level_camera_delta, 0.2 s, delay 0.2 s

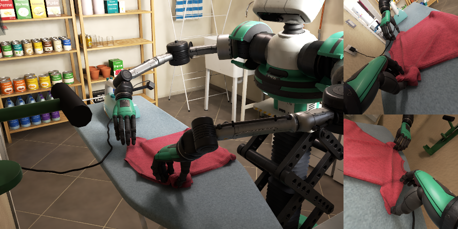R -151 484 963, 3 98 -21, 16 -21 -96, 79, tips 14 -1 124, 21 93 126, 4 93 125, -13 93 122, -28 95 107. L -1 484 712, -6 99 9, 64 11 -76, 20, tips 16 -29 124, 20 -64 125, 4 -63 125, -13 -64 122, -27 -66 109. Base. Camera 1388, -1 38 92, 100 2 0

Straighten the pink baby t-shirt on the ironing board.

R499502501500500500504t499496499i500500500m500499500r500499500l501500500 L500498499505500504512t499507500i501493500m500492500r500492500l500492500 B500500500
